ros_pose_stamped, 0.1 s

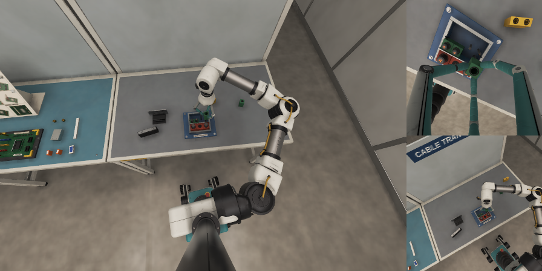R 533 -139 140, 0 0 -100, -13 -99 0, 29, tips 0 -20 198, 19 10 199, -19 10 199. Base. Camera 95 -20 944, 35 -8 -93, -23 -97 0
pose: {position: {x: 0.5326, y: -0.1389, z: 0.1401}, orientation: {x: -0.998, y: 0.064, z: -0.002, w: 0.001}}
gripper: {position: 0.0294}
thumb: {thumb_x: 0.0000, thumb_y: -0.0199, thumb_z: 0.1982}
index: {index_x: 0.0192, index_y: 0.0099, index_z: 0.1988}
middle: {middle_x: -0.0194, middle_y: 0.0101, middle_z: 0.1986}
base: {forward: 0.0000, left: 0.0000, turn_left: 0.000}

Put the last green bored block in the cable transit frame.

pose: {position: {x: 0.5312, y: -0.1392, z: 0.1339}, orientation: {x: -0.998, y: 0.068, z: -0.010, w: 0.003}}
gripper: {position: 0.0144}
thumb: {thumb_x: 0.0000, thumb_y: -0.0175, thumb_z: 0.1976}
index: {index_x: 0.0102, index_y: 0.0079, index_z: 0.1968}
middle: {middle_x: -0.0115, middle_y: 0.0079, middle_z: 0.1963}
